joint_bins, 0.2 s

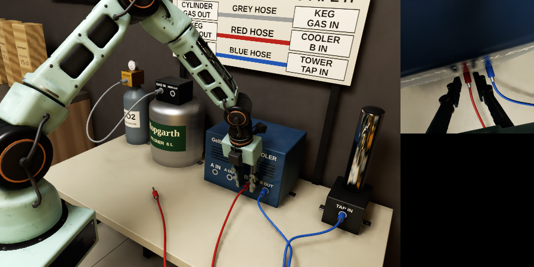R joints 22 44 -25 102 58 28 -69, 499 -354 829, 33 -11 -94, -32 -95 0, 32. Torso joints 330. Base. Camera -338 -428 1358, 88 24 -41, 27 -96 3

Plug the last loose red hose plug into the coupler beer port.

128 128 128 128 128 128 128 59 128 128 128 128
